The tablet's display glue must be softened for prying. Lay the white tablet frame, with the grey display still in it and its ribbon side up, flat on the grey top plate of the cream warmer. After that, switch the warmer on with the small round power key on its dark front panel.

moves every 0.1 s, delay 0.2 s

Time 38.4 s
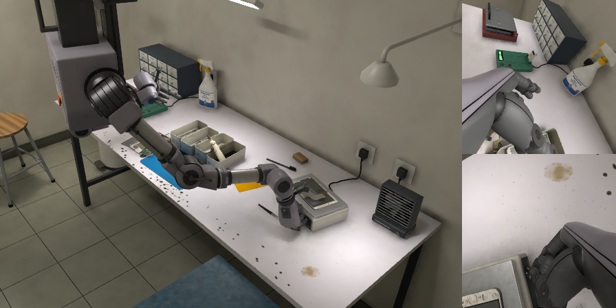C533 R577783570550566556493568427000t521544580i520547624m505543574r489540566l473538560e473722554 L439738731578555531554465424096t515512623i526395624m505394625r484394622l460398603e352737658

R469472483
R472462483501500500500
R476458486
R480463489
R485474492
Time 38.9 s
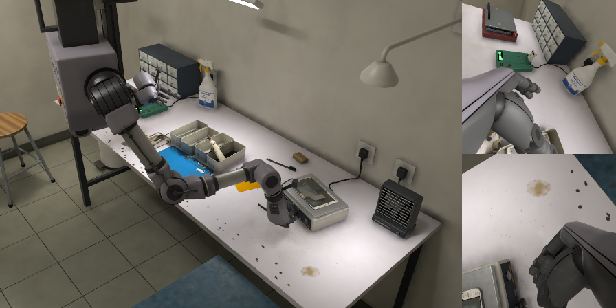C533 R563770562551565556493568427000t521544580i520547625m505543574r489540566l473538560e459730539 L439738731578555530554465424096t515512623i526395624m505394625r484394622l460398603e352737658

R492486496
hold
hold
hold
Rt500500502i500503501m500500501
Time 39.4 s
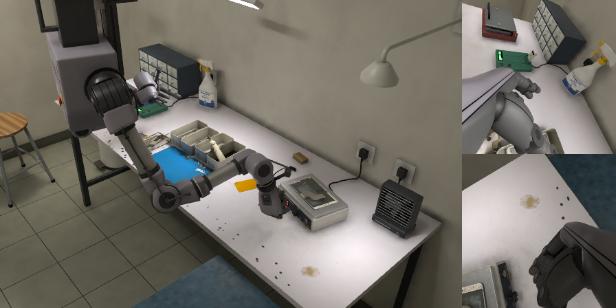C533 R558761560551565556493568427000t521544580i520547625m505543574r489540566l473538560e457730534 L439738731578555531554465424096t515512623i526395624m505394625r484394622l460398603e352737658

Rt499498517i502517504m500501511r500499505l500500501
Rt496481538i503538504m500511532r500501524l501498514
Rt495458541i504547501m500539547r499527550l499510538
Rt495448525i504541496m500559538r496554550l492542546
Rt498463507m500551518r495563529l487563528
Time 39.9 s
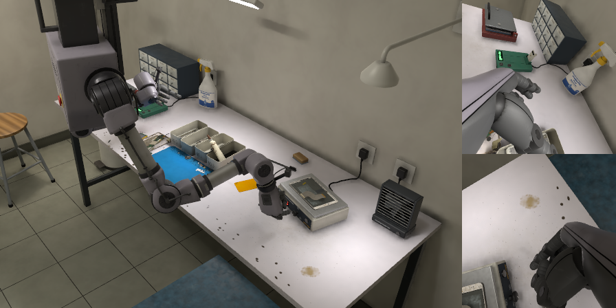C533 R558761560550565557493568427024t518528617i524582629m505554607r489542593l474535577e457730534 L439738731578555531554465424096t515512623i526395624m505394625r484394622l460398603e352737658

Rt499481498m500524502l490550507
Rt500492498m500510499r498519498l494527495
Rl498509496
Rl499504498
Rm500501500
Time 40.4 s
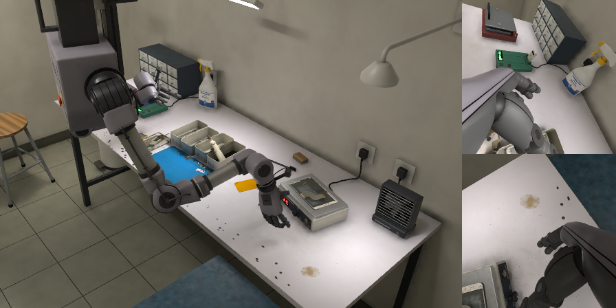C533 R558761560550565557493568427096t515489623i526605625m505604625r484605622l461599605e457730534 L439738731578555531554465424096t515512623i526395624m505394625r484394622l460398603e352737658

hold
hold
hold
hold
hold
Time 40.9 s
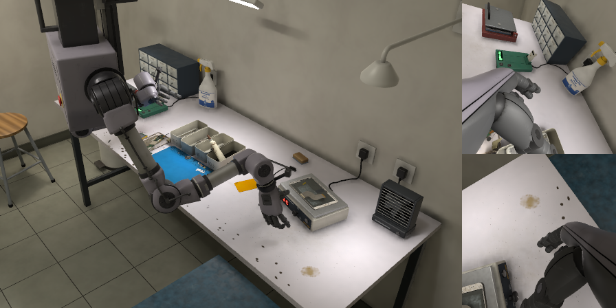C533 R558761560550565557493568427096t515487623i526605625m505607625r484606622l460602603e457730534 L439738731578555531554465424096t515512623i526395624m505394625r484394622l460398603e352737658

hold
hold
hold
hold
hold
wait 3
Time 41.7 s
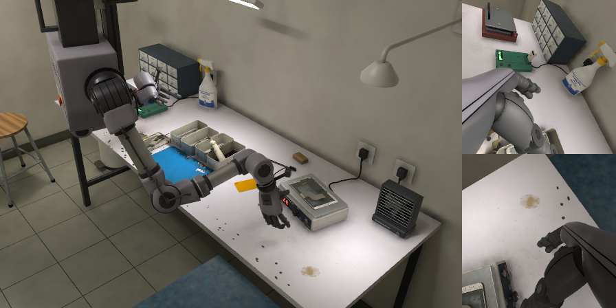C533 R558761560550565557493568427096t515487623i526605625m505607625r484606622l460602603e457730534 L439738731578555531554465424096t515512623i526395624m505394625r484394622l460398603e352737658

done
